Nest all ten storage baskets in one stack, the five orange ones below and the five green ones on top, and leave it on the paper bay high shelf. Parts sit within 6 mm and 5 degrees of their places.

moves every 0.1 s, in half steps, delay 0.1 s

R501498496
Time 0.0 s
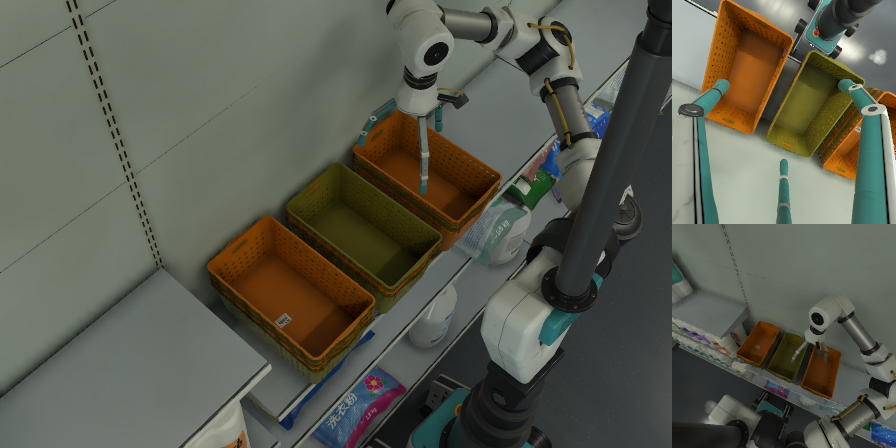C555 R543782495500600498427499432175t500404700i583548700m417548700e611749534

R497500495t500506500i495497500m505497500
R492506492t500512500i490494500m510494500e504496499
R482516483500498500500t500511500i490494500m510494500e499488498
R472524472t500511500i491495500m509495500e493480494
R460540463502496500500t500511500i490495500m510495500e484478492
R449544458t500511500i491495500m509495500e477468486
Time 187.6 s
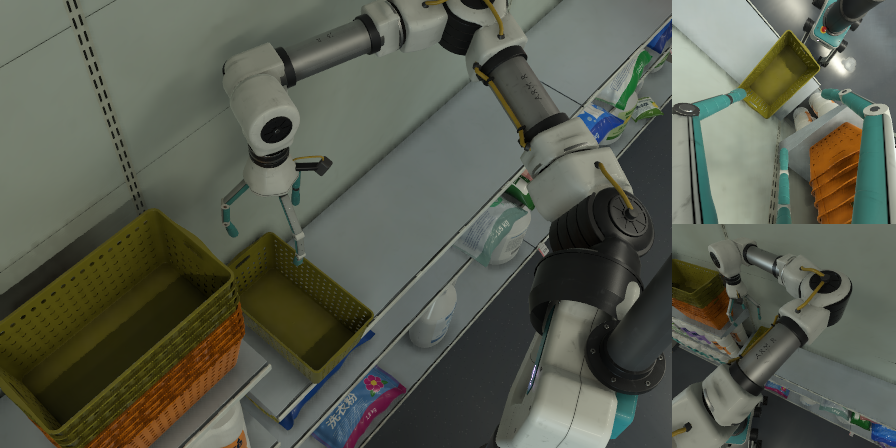C555 R479761431501600499452499412127t500430699i560535700m439535700e555682475

R502614500500514502500
R502616500500514502500
R502616500500514502500
R503614503500516500500
R503612503500516500500e490548499
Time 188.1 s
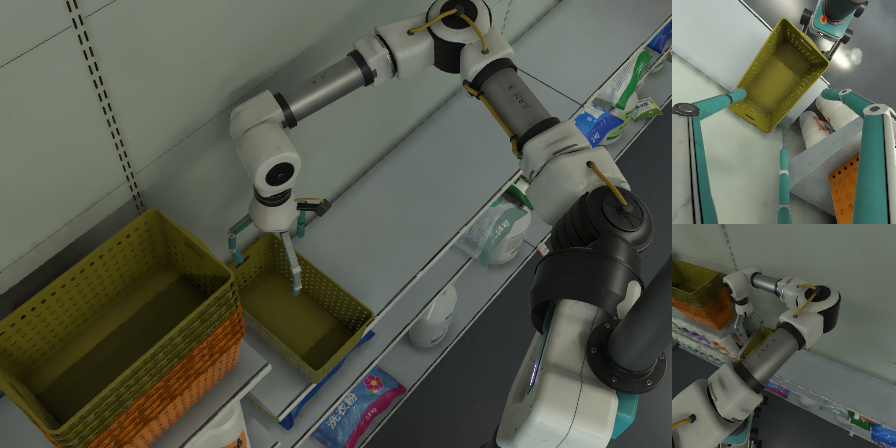C555 R480787432501600498443499418127t500430699i560535700m439535700e552692476

R507610504502516500500
R507608506501514502500
R505608505501512502500
R501608504500510502500
R500604502500508502500
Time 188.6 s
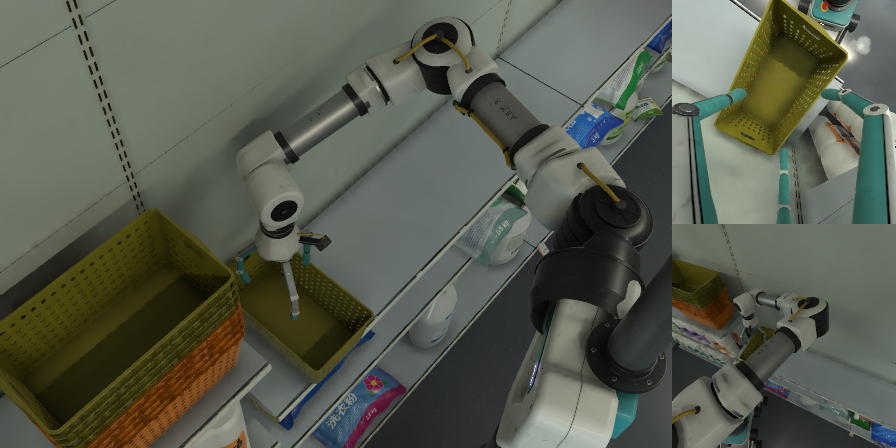C555 R480811433501600498434499425127t500430699i560535700m439535700e549703475

R500598498
R503592497e483546487
R506588493
R503586495
R503584497
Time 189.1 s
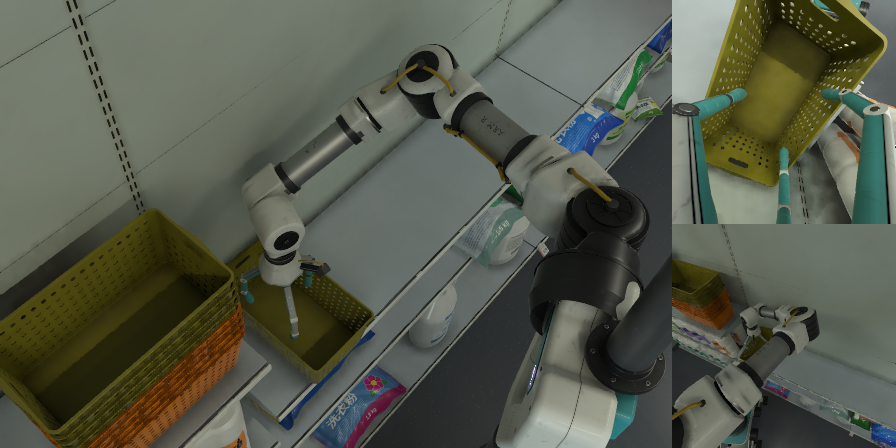C555 R481834434501600498432499427127t500430699i560535700m439535700e545714472

R503578497
R502568499
R500550498
R500534498
R500516498
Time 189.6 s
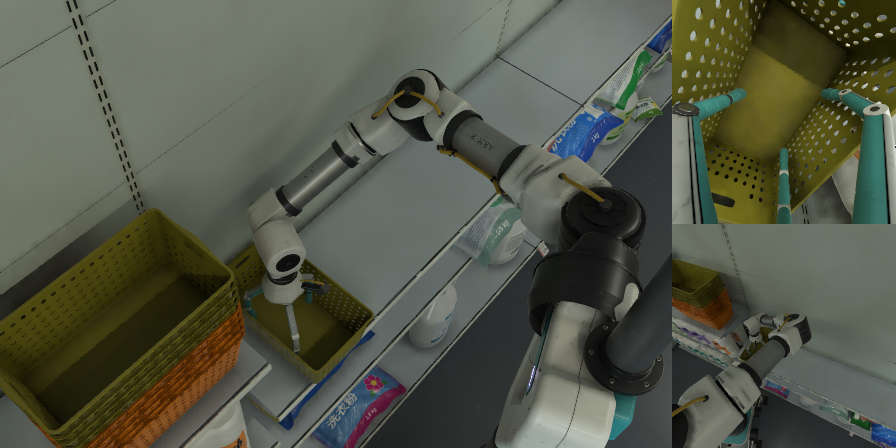C555 R481851434501600498432499427127t500430699i560535700m439535700e542724469

hold
hold
hold
Rt500495500i505503500m495503500
Rt500489500i510506500m490505500
Rt500485500i514508500m487507500
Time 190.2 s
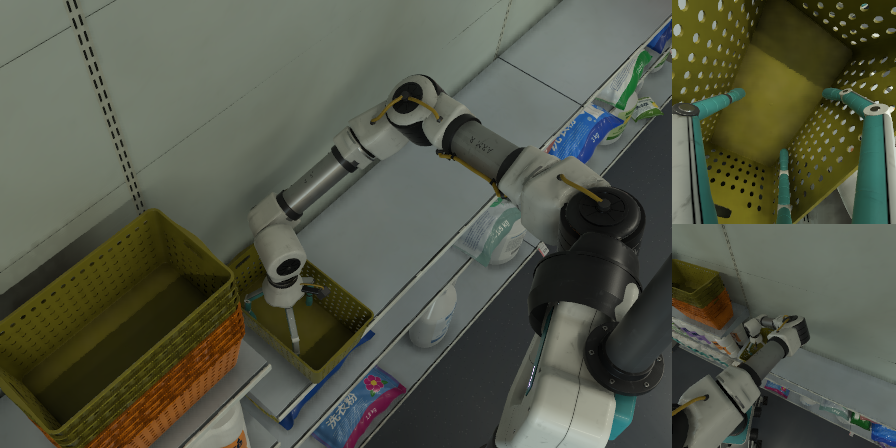C555 R481853434500600498432499427135t500426699i563537700m436537700e542726468

Rt500484500i514508500m486508500
Rt500486500i513507500m487508500
hold
Rt500495500
Rt500494499i502504499
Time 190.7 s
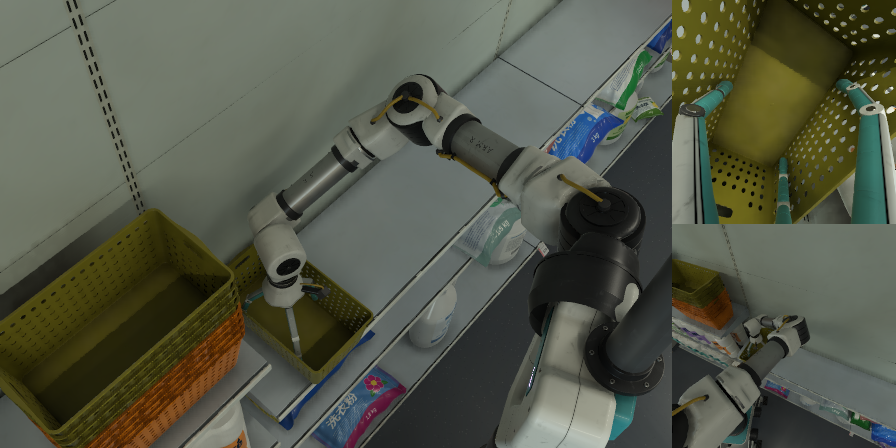C555 R481853434500600498432499427173t500408701i582545701m418545701e542726468

Rt500493498i503504498m497504498
Rt500492497i503505498m497505498
Ri503506498m497506498
Rt500491497m496506498
Rt500490496i504507497m496507497
Rt500489496
R503494497t500488495i504508497m496508497
R503486495t500487495m495508497
R504472493t500486495i505509497m495509497
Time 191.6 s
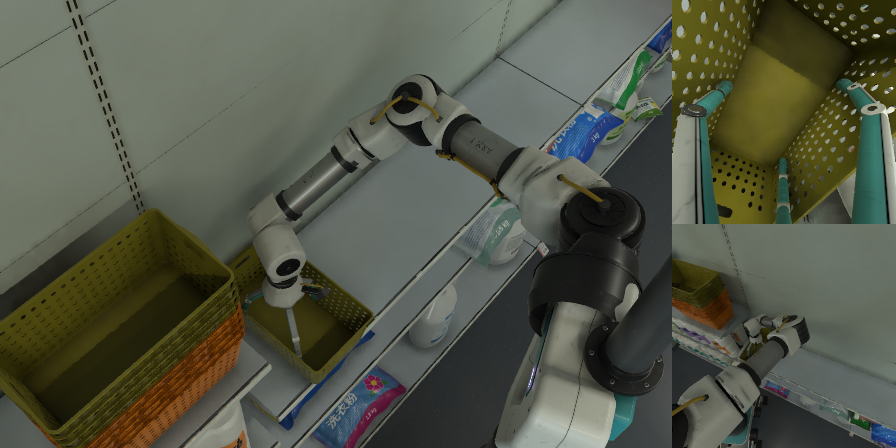C555 R481853434501600498432499427174t500408701i582545700m418545700e542726468

R504452491500502500500t500485495
R506432491t500484494i505510497m494510497
R509414490m494511496e516448519
R511400488t500483493i505511496
R512388486t500482492
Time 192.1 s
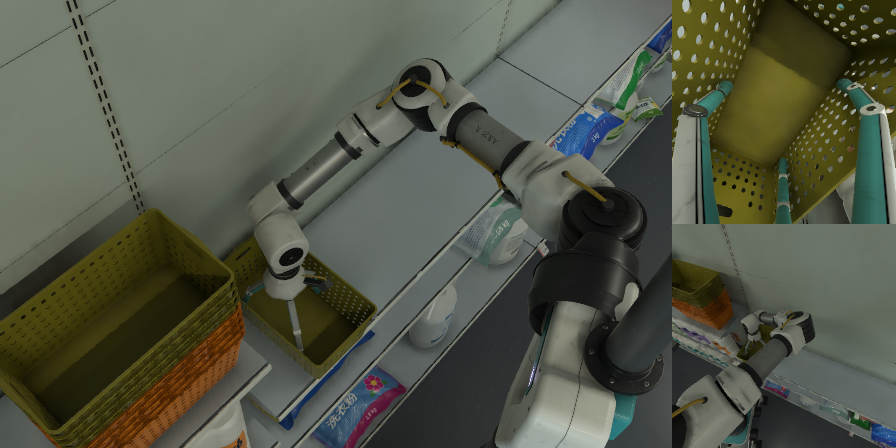C555 R482840432500600498431499428174t500408701i583546700m418546700e544720471

R514384487t500481492i506512496m494512496
R514382485499498498500t500480492
R514382487499496498500t500479492i506513496m494513495
R512380486500492498500t500478491i506513495e527440515
R511380488500488500500t500477491i506514495m493514495
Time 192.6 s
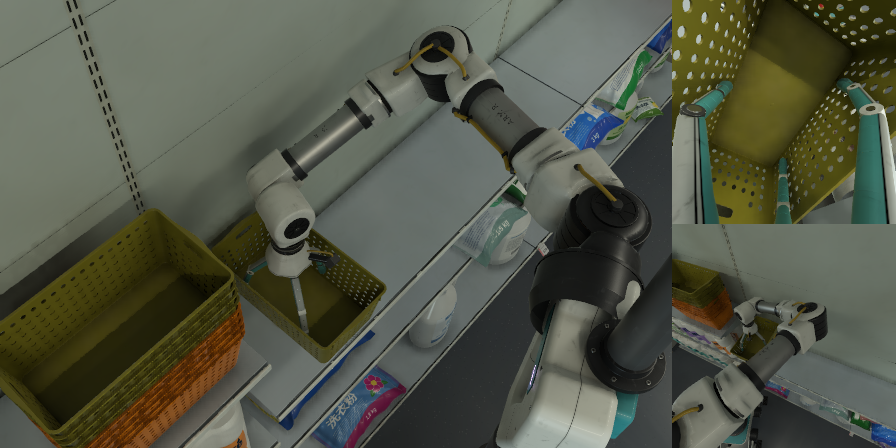C555 R485815430500600498432498427175t500408701i583546700m417545700e550706475

R511378488500484500500m493515495
R511380490500480498500t500476490
R510380494500478498500t500475489i506515494m493516494
R507380496500478498500e526448504
R508380494500478500500i506516494m493517493
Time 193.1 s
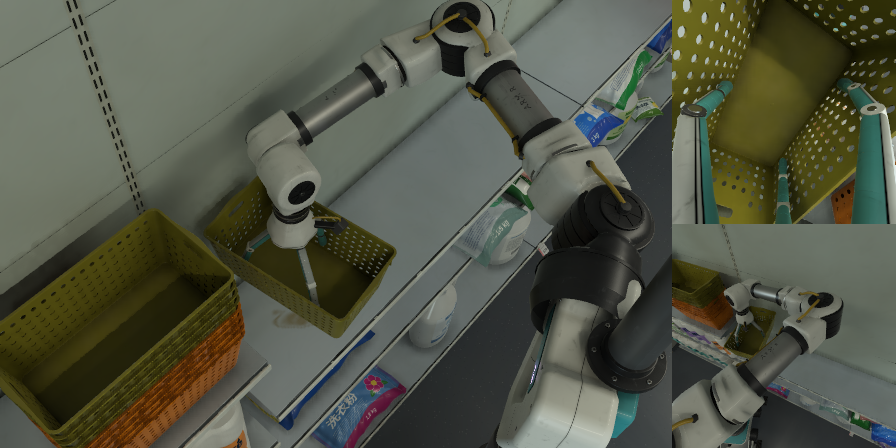C555 R487789428501600498443498418175t500408701i583546700m417546700e555694478

R510382494500478500500
R510382492500476498500i506516495m492518494
R508382494500476498500i506517495
R506380493500476498500m492518494
R506378493500478500500m492519493e517454496
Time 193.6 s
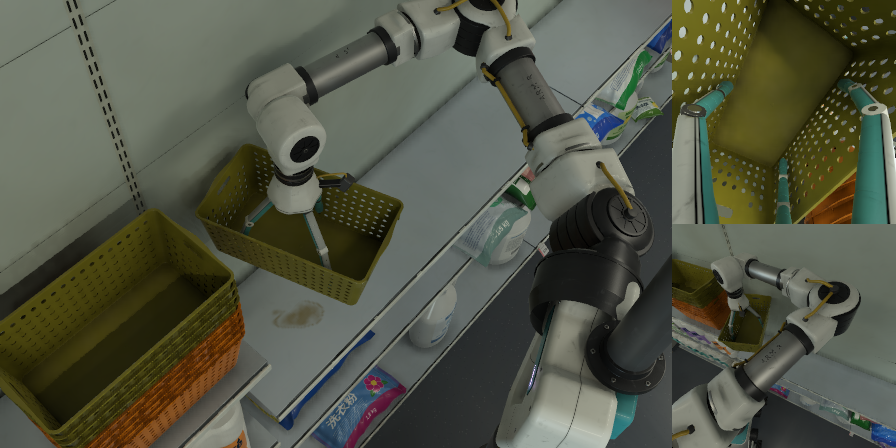C555 R488764428501600498458498409175t500409701i583547700m417546700e560684478

R508376492500478500500i507517494
R510378492502478500500
R511380490502476499500m492519492
R510380492502476499500i506517494
R508378494500476498500m492519492
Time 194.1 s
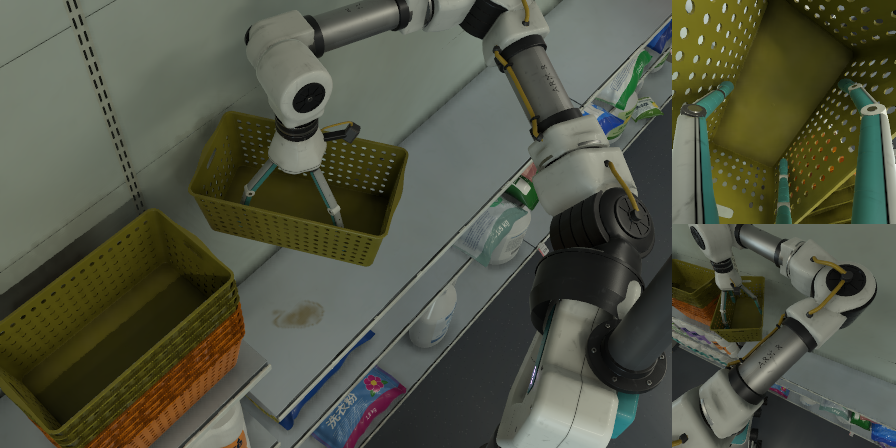C555 R490737427501600498475499403175t500409701i584547700m417547700e563674476

R506380493500476500500i506518494m492520493e508458485
R503384488500474500500
R495392478500470500500m492520493
R484402467500466500500
R470422455502462500500m491520492
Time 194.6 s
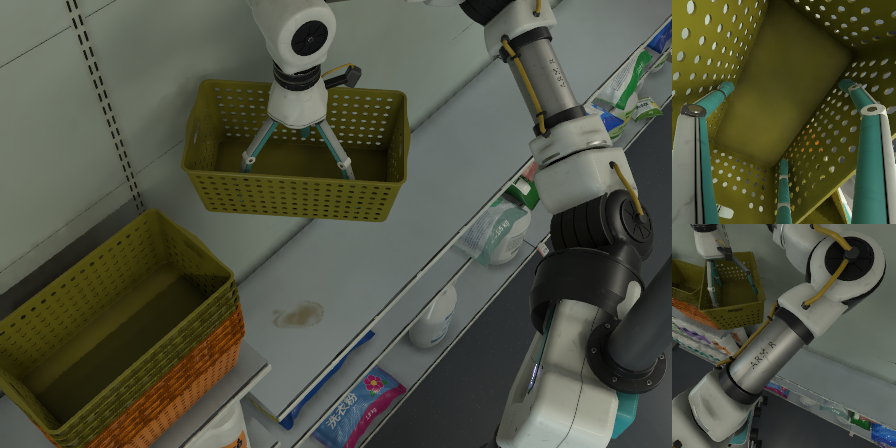C555 R490712425502600498495498400175t500410701i584548700m417548700e562664472

R458444446502460500500
R450468438502458500500
R443484432500458500500i506517493
R439492431500458500500
R437496430500458500500e436492451
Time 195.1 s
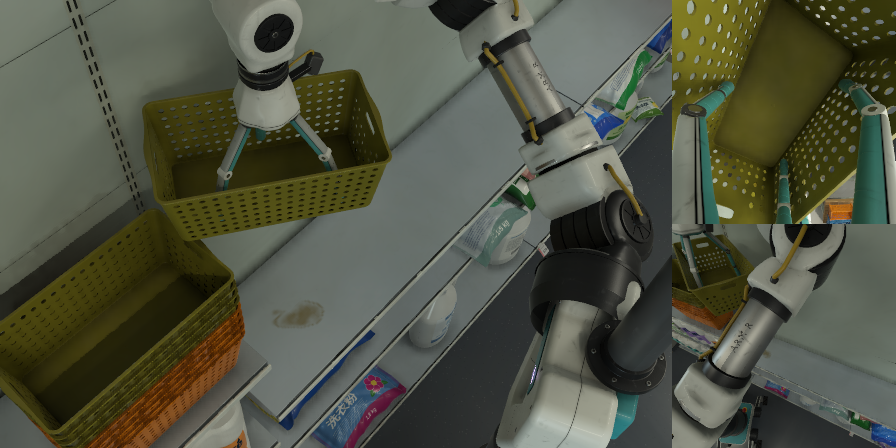C555 R479703413503600499526498403175t500410701i584548699m417548700e549658463

R437500430500458500500
R437500430501458502500
R437500430501458502500m491521492
R437498430500458502500i506517495
R434498427500462502500
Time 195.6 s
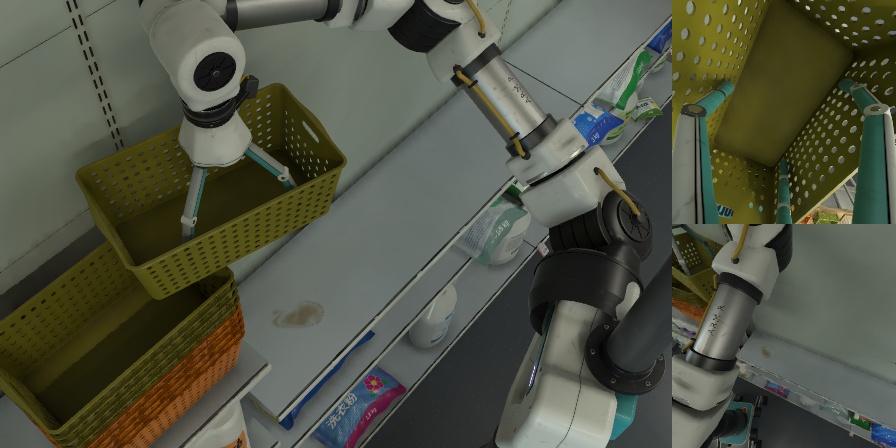C555 R465703398503600500556499417175t500410701i584548699m417548700e534657450

R427494422500466502500
R420494416501474502500
R416498415501482502500
R417500419m490521492
R423498429i505517494
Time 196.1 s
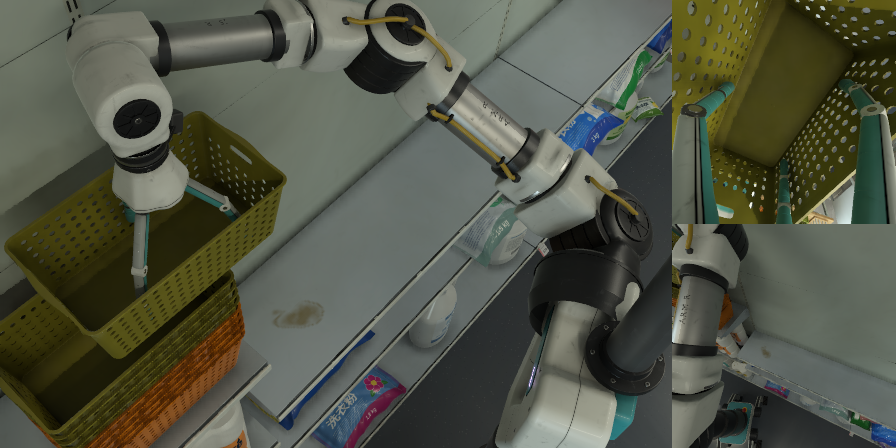C555 R447703381503600501572498431175t500410701i584548700m417548700e520657431

R431500439500500502500
R439506447m490521491
R451522459
R466540471m490521490
R482558483
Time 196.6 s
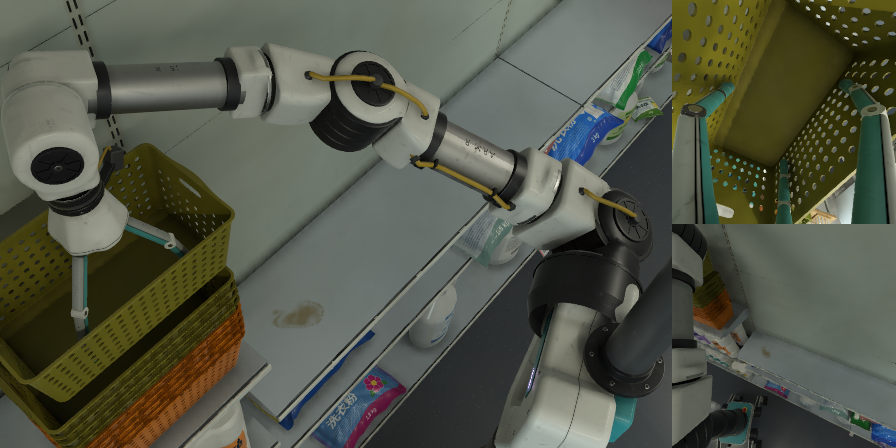C555 R433706369503600500573498431175t500411701i584549700m417548700e510660409

R494570492
R501574496i505516494
R500574498
R501568496
R501560494
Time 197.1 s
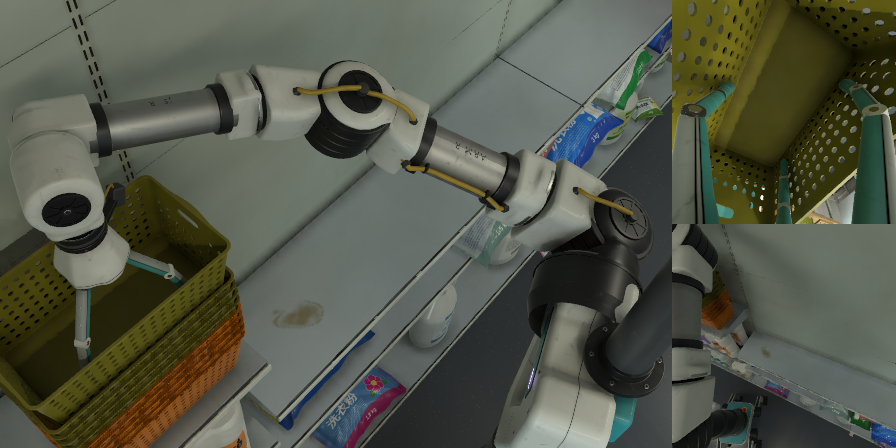C555 R431722368502600500573499431175t500411701i584549699m416548699e508667412

R503552495m491521491
R503542495
R503534497i505515495
R501526494
R501518494
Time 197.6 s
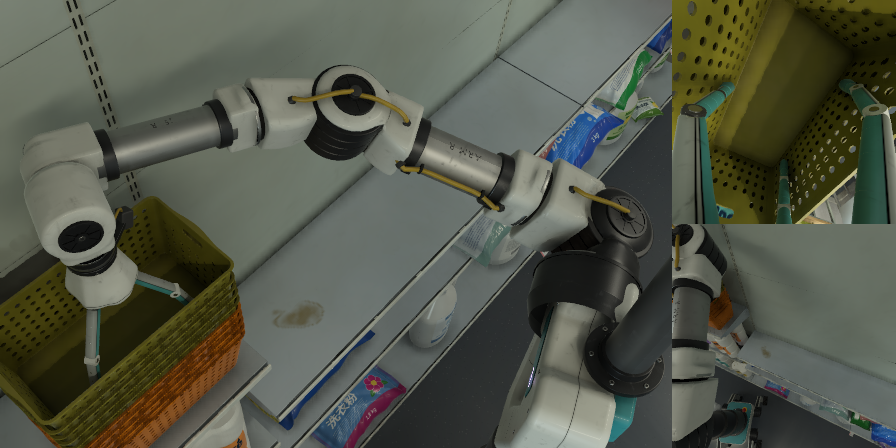C555 R431732367502600500573499431175t500411701i584549699m416548699e506672416

hold
R503502497
hold
Rm491521492
hold
Rt500495496i496501499m503503499
Rt500505498i490495500m510495500
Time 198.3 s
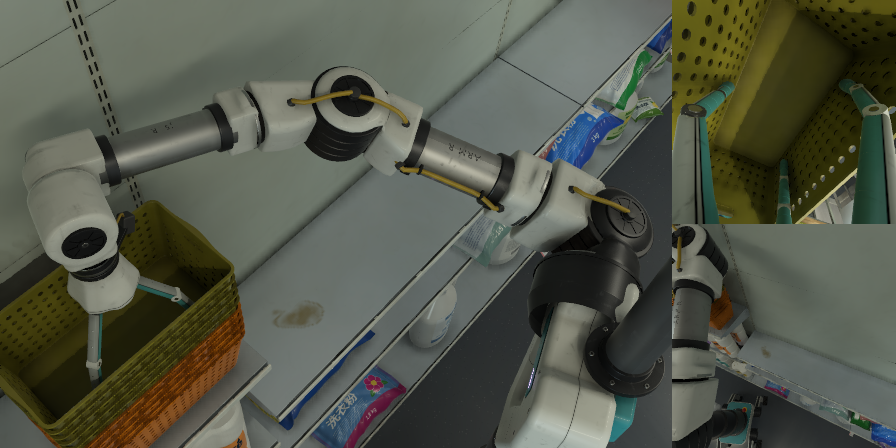C555 R431734367502600501573499431175t500411701i584548699m416548699e506673416

Rt500508499i488493501m511494501
Rt500513501i489492501m511492501
Rt500513500i489493500m510493500
Rt500511500i490494500m510494500
Rt500504500i496498500m504498500
